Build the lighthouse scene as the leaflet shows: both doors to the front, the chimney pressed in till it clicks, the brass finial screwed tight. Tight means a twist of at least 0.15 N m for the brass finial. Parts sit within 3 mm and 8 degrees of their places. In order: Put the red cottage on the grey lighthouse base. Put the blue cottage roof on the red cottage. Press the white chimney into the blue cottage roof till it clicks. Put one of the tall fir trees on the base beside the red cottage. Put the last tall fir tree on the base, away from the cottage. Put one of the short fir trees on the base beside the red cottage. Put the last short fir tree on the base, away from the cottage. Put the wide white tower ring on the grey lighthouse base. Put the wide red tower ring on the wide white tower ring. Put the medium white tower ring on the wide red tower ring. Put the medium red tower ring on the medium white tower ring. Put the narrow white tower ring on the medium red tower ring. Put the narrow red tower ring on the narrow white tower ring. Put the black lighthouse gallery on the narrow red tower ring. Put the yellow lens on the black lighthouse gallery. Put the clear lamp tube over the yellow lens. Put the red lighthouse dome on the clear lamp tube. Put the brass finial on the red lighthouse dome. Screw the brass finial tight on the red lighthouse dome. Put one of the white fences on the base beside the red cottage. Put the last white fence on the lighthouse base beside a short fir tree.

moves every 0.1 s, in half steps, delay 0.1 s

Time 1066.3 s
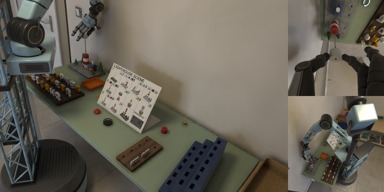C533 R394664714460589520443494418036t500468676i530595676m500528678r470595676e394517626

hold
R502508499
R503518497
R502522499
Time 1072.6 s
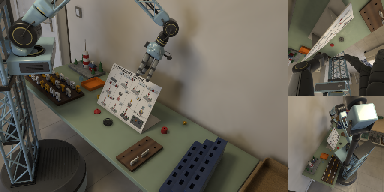C533 R515654548455589496497494400051t500462676i530623658m500536678r470624657e451530559

R598530412500488500500
R599534419499484498500
R597548435500478497500
R588566452500474497500
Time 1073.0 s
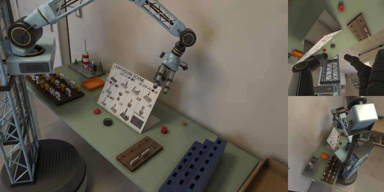C533 R536660530455589492506494400051t500462676i530623658m500536678r470624657e465550551

R566596469499476498500
R545620485497480497500
R526632493499486496500
R517634498500490497500
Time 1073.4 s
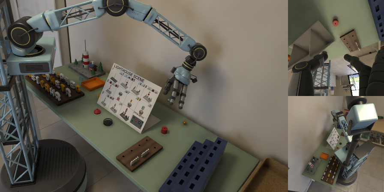C533 R549681524457589485522494403051t500462676i530623658m500536678r470624657e475572549

R508638501500494497500e525590492
R507638502500494497500
R504624502
R502606506
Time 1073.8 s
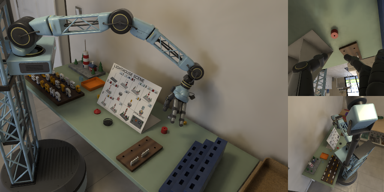C533 R551709523458589483526495404051t500462676i530623658m500536678r470624657e479593548

R501578507
R500554506
R498526504i500502498
hold
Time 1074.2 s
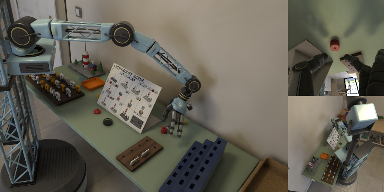C533 R551724524458589483527495404051t500462676i530623658m500536678r470624657e480602548

hold
R500500500
R500502500
R500514500
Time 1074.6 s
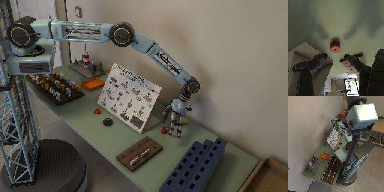C533 R551724524459590483527494404051t500462676i530623659m500536678r470624657e480602548

R500526500
R500534500
R500532500t500502500i500502498m500498500
R501526502
